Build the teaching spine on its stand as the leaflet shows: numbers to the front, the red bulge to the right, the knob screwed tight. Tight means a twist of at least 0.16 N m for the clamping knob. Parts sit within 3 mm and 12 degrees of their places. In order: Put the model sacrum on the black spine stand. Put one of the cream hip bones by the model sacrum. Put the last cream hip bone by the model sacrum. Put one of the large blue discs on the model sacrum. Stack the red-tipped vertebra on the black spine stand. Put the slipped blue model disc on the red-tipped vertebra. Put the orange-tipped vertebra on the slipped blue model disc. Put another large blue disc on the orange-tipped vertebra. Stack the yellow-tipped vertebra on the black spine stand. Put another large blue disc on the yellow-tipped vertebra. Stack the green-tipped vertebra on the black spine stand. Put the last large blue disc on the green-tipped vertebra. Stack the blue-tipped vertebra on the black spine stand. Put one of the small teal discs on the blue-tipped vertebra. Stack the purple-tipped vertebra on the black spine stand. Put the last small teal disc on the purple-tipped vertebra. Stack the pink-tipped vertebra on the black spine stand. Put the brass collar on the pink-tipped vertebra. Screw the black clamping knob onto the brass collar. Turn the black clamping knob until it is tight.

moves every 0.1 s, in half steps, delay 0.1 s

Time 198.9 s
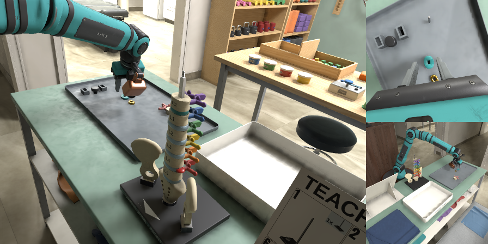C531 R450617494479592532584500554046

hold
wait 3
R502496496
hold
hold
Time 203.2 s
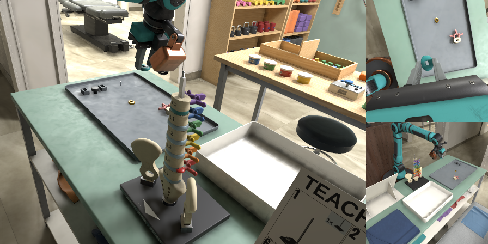C531 R478566429476593528576500565029

R548414369500498500500
R550416368
R549418367
R549424365500500502500
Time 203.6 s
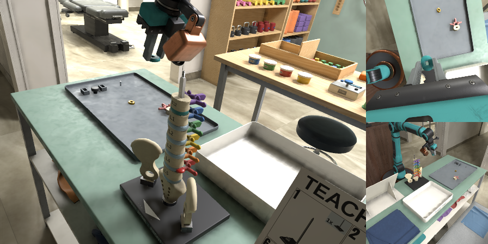C531 R487552407476593528575500566029

R549430363
R549444361500502502500
R549456363
R544476377500504500500
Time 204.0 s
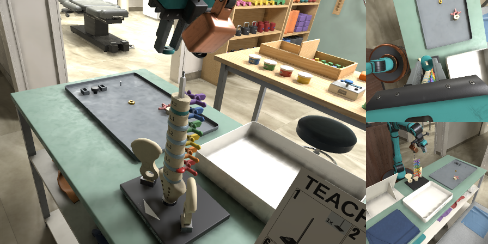C531 R495540383475592529576500565029

R537490395
R527502426
R517506453
R509506477498500500500
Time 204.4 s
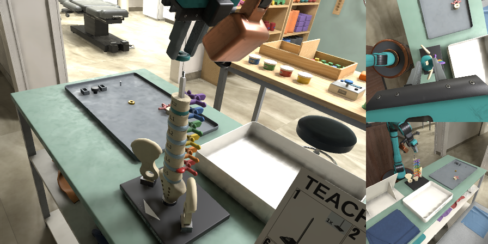C531 R502537364475592530577500564029

hold
hold
hold
hold
hold
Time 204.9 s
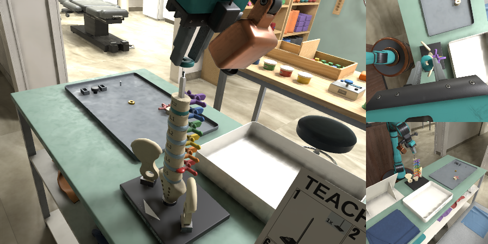C531 R503538362475592529577500564029

R496498500
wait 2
R496500502
R498502502
R498506502
R500512500
R498522500
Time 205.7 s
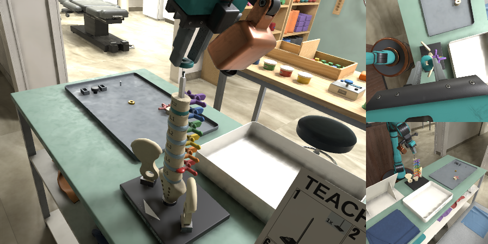C531 R503538362475592529577500564029

R498528500
R496534500
R498540500
R498546500
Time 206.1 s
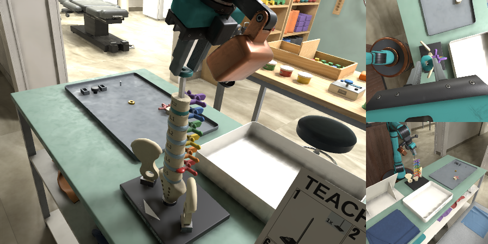C531 R503543362475592530577500564029

R498552500
R496546502
R494530502
hold
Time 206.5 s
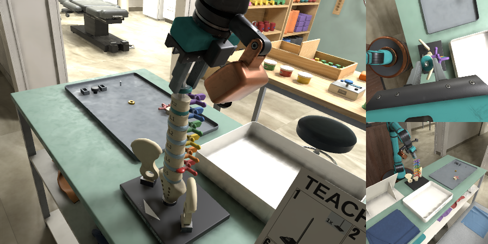C531 R504551362475592529577500564029

hold
hold
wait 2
R494500502500500500516
hold
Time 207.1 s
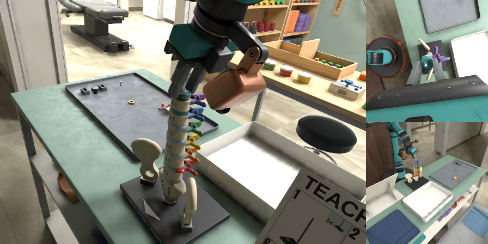C531 R504553362475592529577500564029

hold
hold
hold
R500494498
R504488496
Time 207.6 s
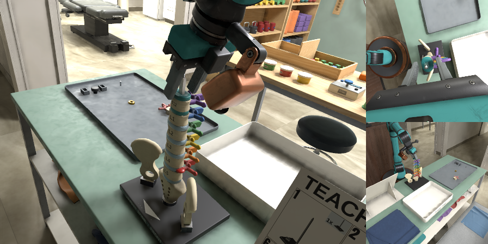C531 R503553362475592529577500564045

R511476489
R521464481
R535454482500498500500
R547450489
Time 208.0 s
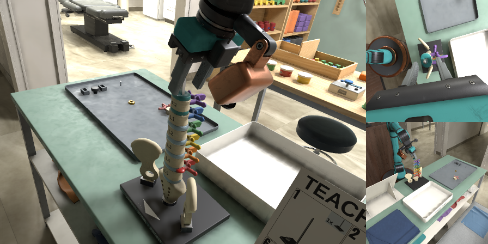C531 R506549360475592529577500564045

R557462518
R558480552500498500503
R548508589500496500500
R534530618
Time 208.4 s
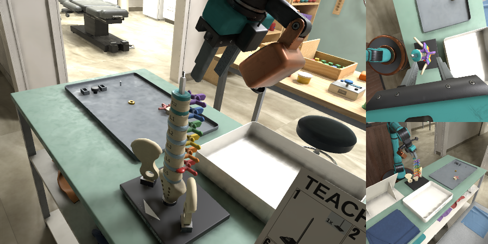C531 R516544364475592529576500565048

R515548633
R501558640
R491566641
R485570639502502500503
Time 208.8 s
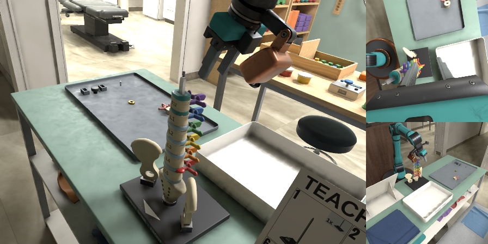C531 R519552386474592528575501566048

R481574638
R475574634502504500500
R471576632
R468578630502504498500
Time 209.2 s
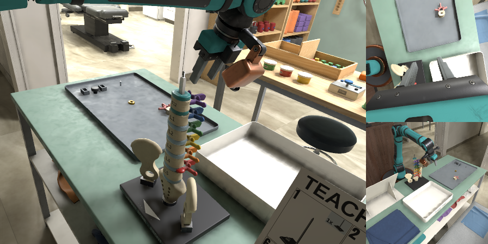C531 R516565410474592529576501565051

R466582628502504498500
R466584626502506500503
R464586625
R462588623500506500500
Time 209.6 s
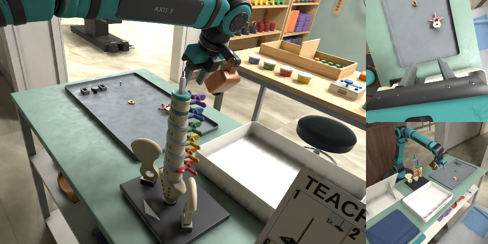C531 R511579432475592529577501563054

R460590621
R460592619502506500500
R461596613
R463598607502506500500
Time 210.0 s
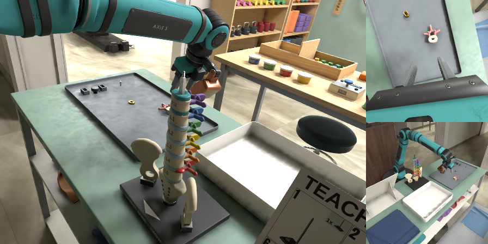C531 R504595453476592530579501561054

R468596592
R473586576502504500500
R481568551
R488546531502502500500
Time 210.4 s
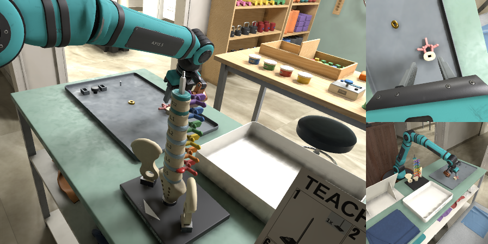C531 R499612469476592531580501560054

R495526512
hold
hold
hold
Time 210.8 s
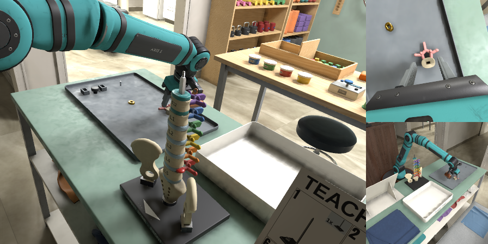C531 R498617472477592531581500559054

hold
hold
hold
R502496496
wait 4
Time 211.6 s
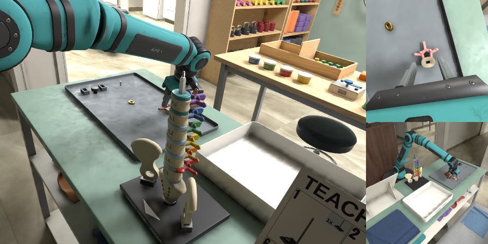C531 R498617471477592531581500559054

R500504498
R500514498
R502526500500498500500
R502534500
R502532500
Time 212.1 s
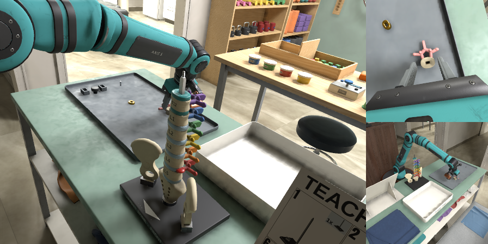C531 R499620472476592531580500560054

R500524498
hold
hold
hold
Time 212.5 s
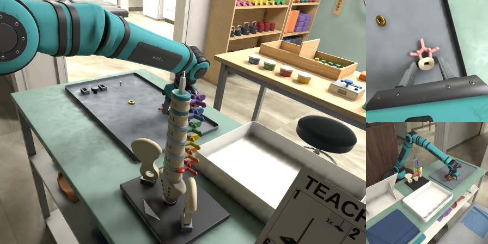C531 R499624472476592531580500560054

R500498498500500500460
R500498498500500500460
R500498498500500500460
R500496498500500500490
R500496498500500500490
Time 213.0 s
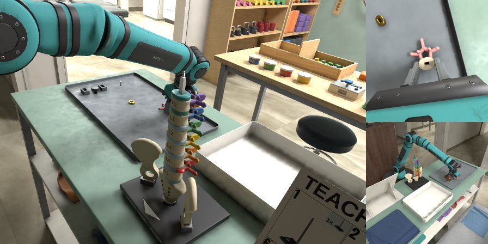C531 R499624472476592531580501560038

R500496498500500500490
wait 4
R500488496
R499476492502502500500
R499452482500506500500
R500430468500512500500
R500406444500522500500
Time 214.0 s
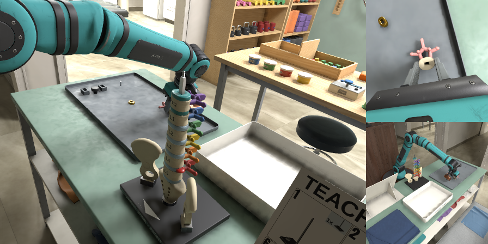C531 R499621471477592531581500559038

R501390422500532500500
R502384402500540498500
R503384390500544498500
R504388381500546500500
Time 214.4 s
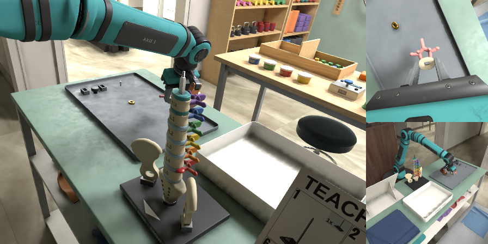C531 R499604459482592535589500545038

R506390379498546500500
R506392377498548500500
R506392377498548500500
R506392375500550500500
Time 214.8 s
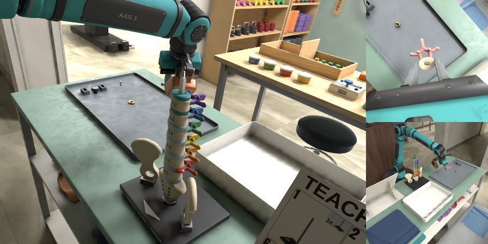C531 R500585439493592538598500519038

R504392375500550500500
R506394373500552500500
R506396373498552500500
R508396373498554500500
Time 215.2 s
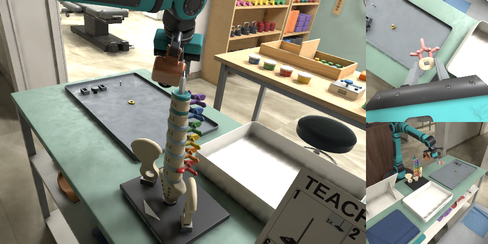C531 R501567418504592539599501488038

R508398371498554498500
R506400369500556498500
R505404365500558498500
R505416361500560500500
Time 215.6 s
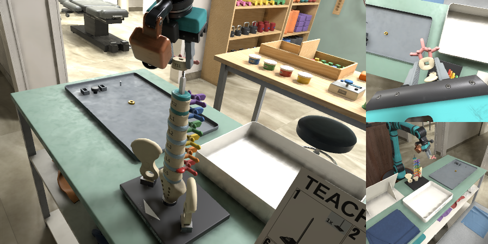C531 R502550396516592535591500458038

R505430361500558500500
R504452371500550500500
R503470390498540498500
R501488420498526500500
